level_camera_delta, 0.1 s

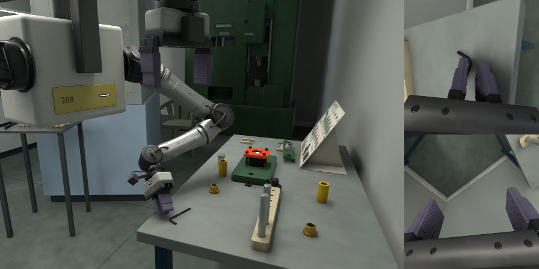R -39 30 484, 0 100 0, 75 0 66, 94. L -107 440 767, 34 70 -63, -63 67 40, 15. Base. Camera 1288, 0 26 97, 100 -1 0

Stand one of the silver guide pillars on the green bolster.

R500500500 L500489500501498500527
